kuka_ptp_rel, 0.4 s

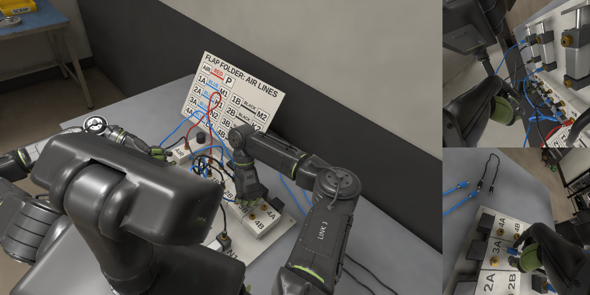R joints 89 13 -100 79 104 -105 -156, 444 -70 74, 10 12 -99, -74 -66 -15, 11, tips 15 28 125, 15 65 125, 6 44 74, -10 40 66, -22 39 59. L joints 25 71 -28 115 -39 56 30, 409 179 188, 65 -68 -34, 72 69 1, 11, tips 15 -28 124, 15 -66 125, 6 -43 74, -10 -40 66, -21 -39 60. Torso joints 415. Base. Camera -80 -143 826, 67 22 -71, 37 -93 6

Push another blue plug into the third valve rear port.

R: PTP_REL {A1 -0.69, A2 -0.07, A3 -0.21, A4 -0.14, A5 -0.58, A6 0.48, A7 -0.07}
L: GRIP(11.4)
